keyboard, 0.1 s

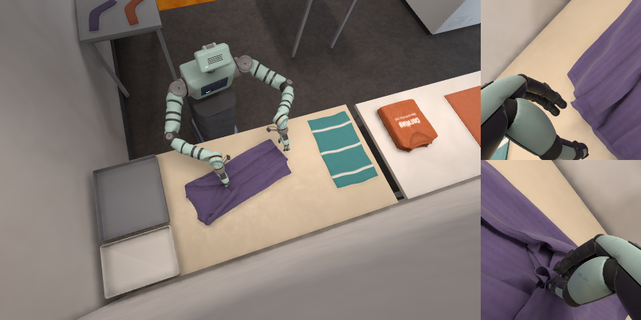R -53 1369 353, 0 100 -2, 41 -2 -91, 0, tips 13 38 102, 18 48 105, 4 48 105. L 304 1342 587, 0 100 0, -52 0 86, 48, tips 12 -9 105, 18 -69 105, 3 -69 106. Base. Camera 1430, 2 94 34, 100 -3 0

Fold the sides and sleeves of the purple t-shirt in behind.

R> s5 k1 e1 l1
